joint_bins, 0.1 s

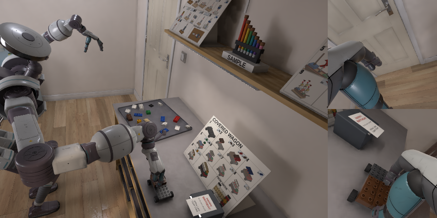R joints 129 86 -95 99 54 -99 106, 615 -745 57, 1 -1 -100, -9 -100 1, 32, tips 21 22 153, 21 94 154, 9 55 79. L joints 135 85 -63 118 82 -93 40, 598 483 329, 0 0 -100, -98 -18 0, 119, tips 21 14 152, 30 -130 154, 6 -130 154. Torso joints 283. Camera 269 -1279 866, 46 71 -53, 87 -47 11

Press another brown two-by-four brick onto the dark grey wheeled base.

127 128 128 128 128 129 128 35 128 128 128 128 128 128 128 128 128 128 128 128 128 128 128 128 255 128 128 128 128 128 128 128 128 128 128
